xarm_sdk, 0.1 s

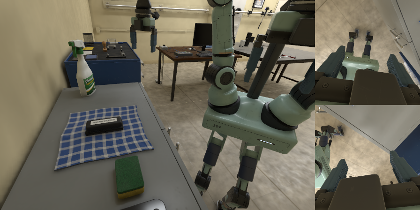R 58 -526 246, 0 0 -100, 0 -100 0, 94. L 294 -45 273, 0 0 -100, 0 -100 0, 94. Camera 673 -137 382, -76 -37 -53, -46 89 4
right.set_servo_cartesian([57.6, -526.2, 245.6, 180.0, 0.0, 0.0])
right.set_gripper_position(850)
left.set_servo_cartesian([293.9, -44.9, 273.3, 180.0, 0.0, 0.0])
left.set_gripper_position(850)

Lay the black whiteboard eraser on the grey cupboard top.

right.set_servo_cartesian([59.6, -525.8, 244.6, 180.0, 0.0, -0.2])
